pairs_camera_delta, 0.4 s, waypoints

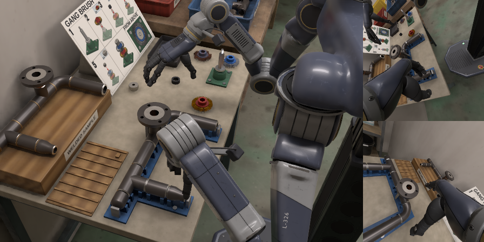R -30 -121 1115, -9 76 65, -93 16 -32, 96, tips 15 -22 117, 21 114 120, 4 116 120, -13 116 116, -28 113 96. L 15 148 876, -6 85 53, -12 52 -85, 46, tips 15 -17 124, 23 -77 125, 6 -78 125, -10 -40 65, -21 -39 59. Base. Camera 880, 2 -72 -69

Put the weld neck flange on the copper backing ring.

R: position x=+35 y=-54 z=+33 rotation rx=+1.7 ry=+0.6 rz=-0.5 thumb thumb_x=+0 thumb_y=+0 thumb_z=+0 index index_x=+1 index_y=+3 index_z=-3 middle middle_x=+0 middle_y=+0 middle_z=+1 ring ring_x=+0 ring_y=+0 ring_z=+0 little little_x=+0 little_y=+1 little_z=+0 | L: position x=+43 y=+13 z=-35 rotation rx=-7.2 ry=+0.9 rz=-10.5 grip=-1 thumb thumb_x=+0 thumb_y=+0 thumb_z=-1 index index_x=+0 index_y=+0 index_z=+0 middle middle_x=+0 middle_y=+0 middle_z=+0 ring ring_x=+0 ring_y=+0 ring_z=+1 little little_x=+1 little_y=+1 little_z=+0
